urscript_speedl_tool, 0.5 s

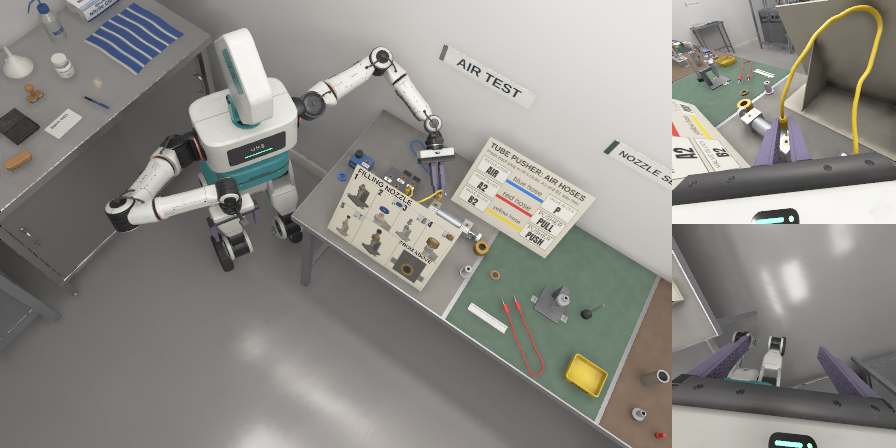R -209 1531 714, 0 100 0, -90 0 -45, 128. L 513 1606 921, 15 50 -85, -99 1 -17, 14. Base. Camera 2592, 7 90 44, 100 -8 0

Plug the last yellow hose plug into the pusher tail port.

speedl(in_tool([0.000, 0.000, 0.000, 0.00, 0.00, 0.00]), a=5) # right
rq_move(0) # right
speedl(in_tool([-0.039, -0.006, 0.022, -0.01, -0.01, -0.01]), a=5) # left
rq_move(255) # left
set_base([0.000, 0.000, 0.000])
